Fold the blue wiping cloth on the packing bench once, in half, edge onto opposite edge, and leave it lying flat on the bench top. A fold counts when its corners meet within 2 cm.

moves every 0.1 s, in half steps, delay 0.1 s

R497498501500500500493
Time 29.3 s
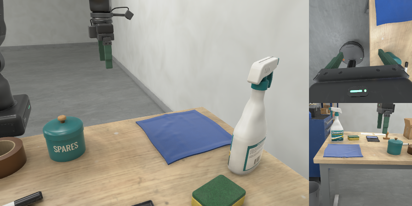C524 R458544438500600500537500407110e376446455

R509500486500504500500
R527502462500512500485
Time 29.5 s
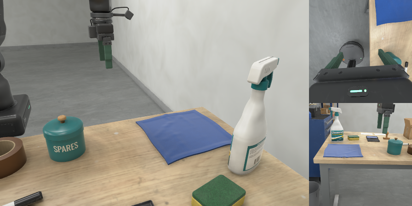C524 R458544438500600500536500407110e376446455

R543504438500518500500
R552504424500520500477
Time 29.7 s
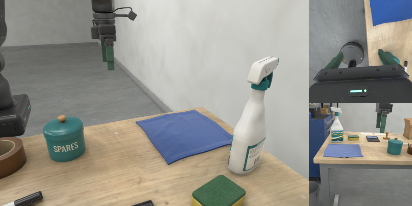C524 R462545433500600500531500405102e379447454

R555508419500522500500
R557510420499522497491
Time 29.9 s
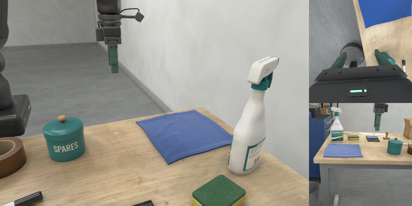C524 R468545424499600500523500403087e385450450

R557512420499522497500
R555514419500524500492
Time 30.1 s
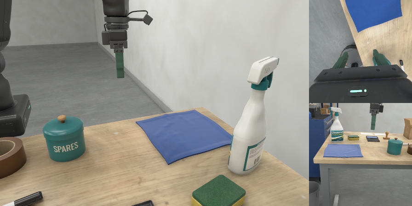C524 R476547412500600500513500401078e395456444

R555518419500524500500
R555522421498524499491
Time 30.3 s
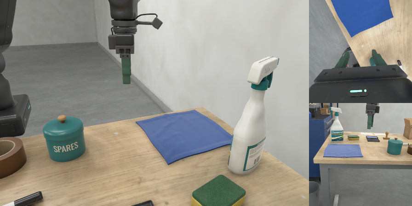C524 R482549403499600501503501400070e402462439

R554524423498524499500
R554528425499522497492
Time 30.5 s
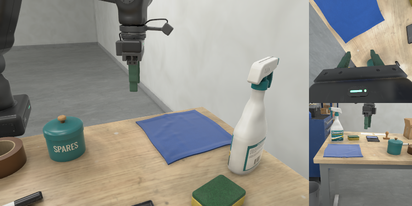C524 R487552397499600500496500400061e406465437

R552534424499522497500
R551538426501522498492
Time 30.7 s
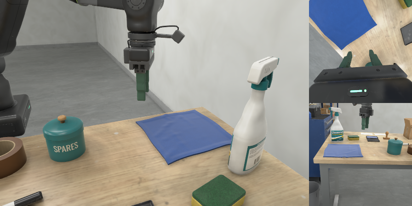C524 R493555388500600500488500401053e412472432

R550546428500522500500
R547552431498522499493
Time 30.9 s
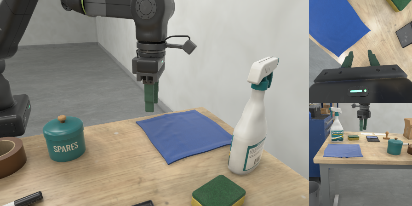C524 R499560379500600501479501402045e418482427

R542552442499520497500
R532548453499518497500
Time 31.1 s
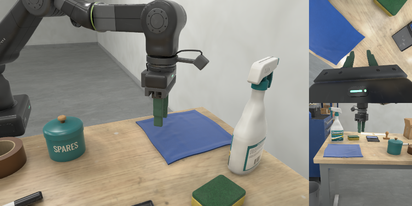C524 R504566372499600500471500404038e425493421

R518534470500514500500
R506514489
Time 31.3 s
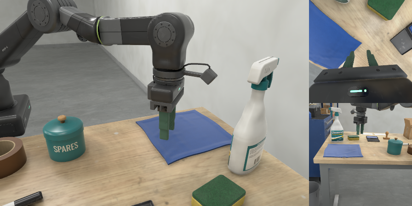C524 R508572367499600500464500407038e430507417

hold
R497496501499500497500
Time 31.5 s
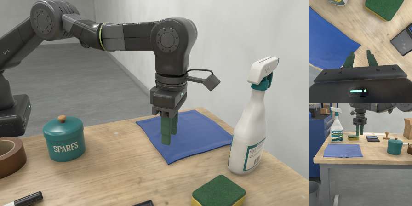C524 R508572366499600500463500407038e430508417

R497498501
hold
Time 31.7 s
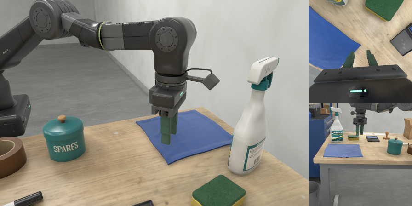C524 R508572366500600500463500407038e430507417

hold
R497510501502498501500
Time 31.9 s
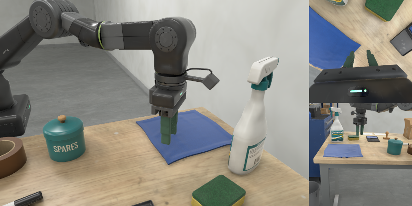C524 R508572366500600500463500407038e430507417

R499532502504496499500
R499552502507496498500
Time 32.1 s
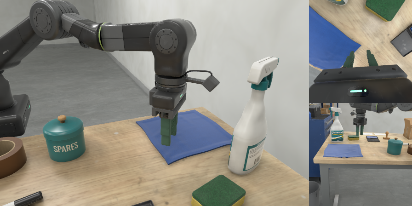C524 R508576366500600502465502406038e430509416

R499560504508496496500
R499558504508496496500
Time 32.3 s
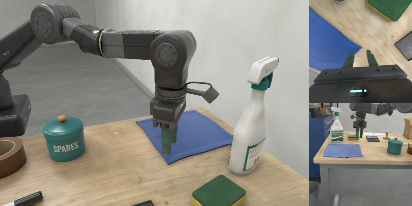C524 R508581367501600504466504406038e431510415

R497550501508494496500
R497538501507496498500
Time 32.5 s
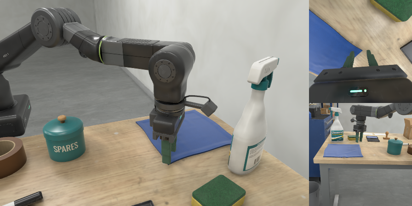C524 R509587367502600507468507406038e431512414

R497526501504498499500
R499514502
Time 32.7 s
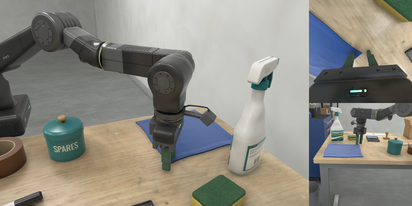C524 R509591367502600509469510405038e431515413

hold
hold
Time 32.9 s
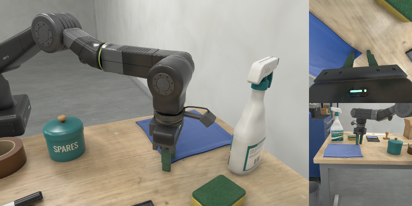C524 R509591367503600509469510405038e432516413

R500506506501500498491
R501504511503500499481
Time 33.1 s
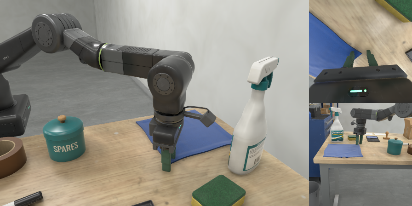C524 R509591367503600509469509405038e432516413

R502502513
R503502518502498501471
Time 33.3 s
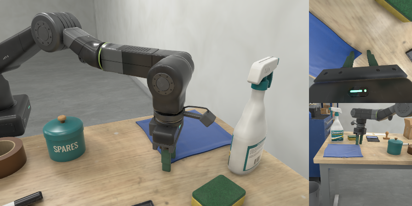C524 R509591367503600509469510405039e432515413

R502502520
R501500515501500498490
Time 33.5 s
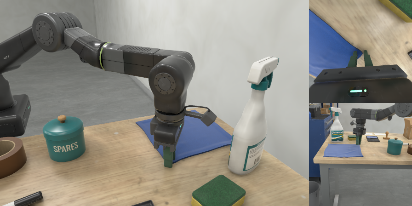C524 R510591369502600510470510405011e432515414

R499502510501502498495
R499500510
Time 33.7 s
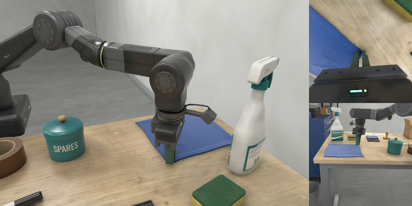C524 R510591370503599510469510405003e432514415

hold
R498500506
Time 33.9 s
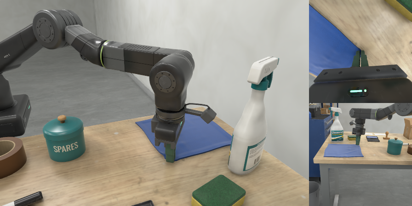C524 R510591371503599510469510405003e432513415

hold
R497496503500498500500
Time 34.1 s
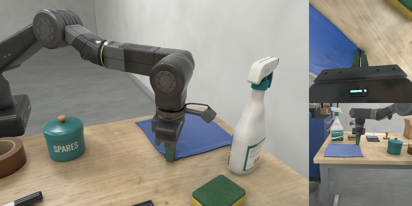C524 R510591371503599510469510405003e432513415

R496476501496488501500
R493452502492476499500
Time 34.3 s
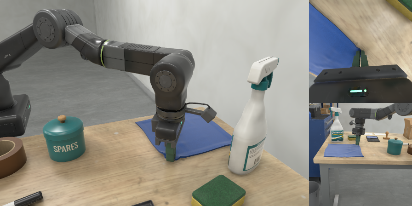C524 R510591371503599510471510405003e432513415

R491428514492470498500
R489414528492468499500
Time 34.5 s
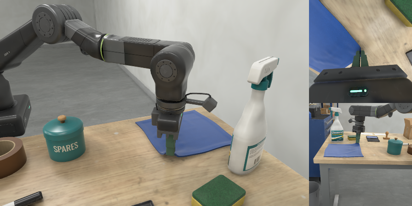C524 R510585372503600507481507402003e431510417

R487416546490466499500
R486428563490466499500
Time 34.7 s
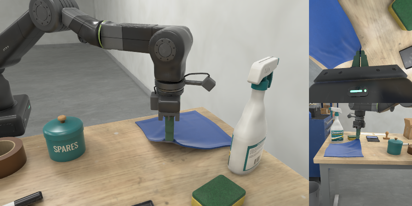C524 R508573377502600503497503400003e428498422

R480444575490466499500
R474460582490466499500
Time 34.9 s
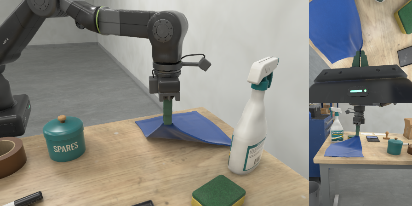C524 R507567385503600499510499401003e424489428

R466478586490464499500
R462494586490464499500
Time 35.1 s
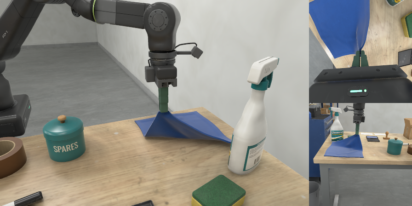C524 R504564394504600496524495403003e420481434

R456510585490466499500
R452522577490468499500
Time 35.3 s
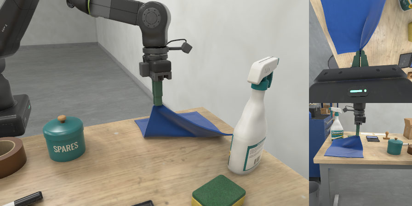C524 R501565402505600493533492406003e418477437

R452530564492470499500
R457530549494474500500
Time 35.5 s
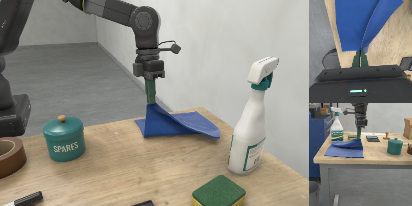C524 R495568410506599490545488411003e414471443

R474518527496484499500
R491504510
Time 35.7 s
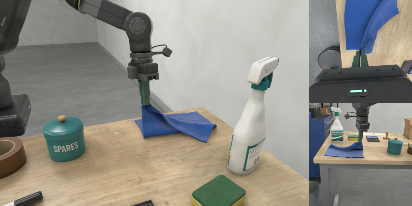C524 R491571414507599488552486416003e411468446

hold
hold
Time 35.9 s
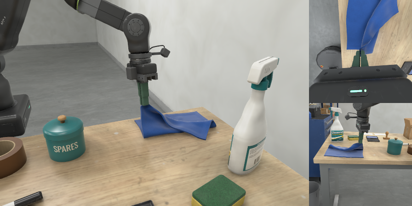C524 R491572415508599488553486416003e410468447

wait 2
R497496501
R495496503
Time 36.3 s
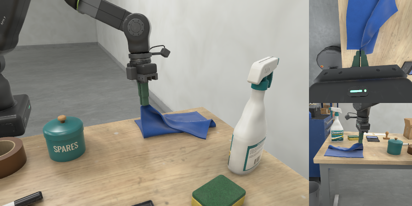C524 R491572415508599488553486416003e410468447

hold
hold
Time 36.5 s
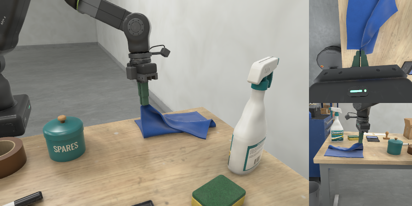C524 R491571415507599488553486416003e410467447

hold
R485514514491492495500
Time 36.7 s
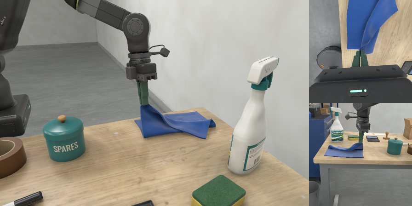C524 R491571415507599488553486416003e410467447

R472532529485482489500
R468542534482478486500
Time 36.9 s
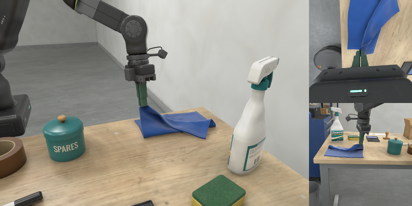C524 R488575418512598483557479421003e408465450

R472548527482480486500
R481544521487486489500
